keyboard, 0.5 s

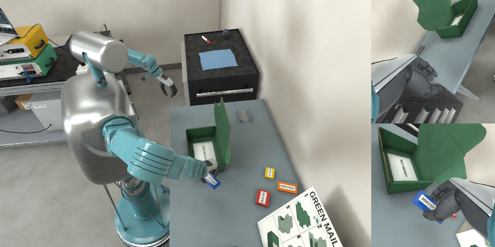R 16 879 554, 0 100 -1, 75 0 66, 35, tips 15 21 124, 20 71 125, 4 71 125. L -183 871 1134, 0 100 0, -93 0 38, 23, tips 15 -28 124, 21 -66 125, 4 -66 125. Base. Camera 988, -7 70 71, 100 9 0

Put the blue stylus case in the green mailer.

R> a17 r5 w74 q28 x15 thumb -1 0 0 middle 1 1 1
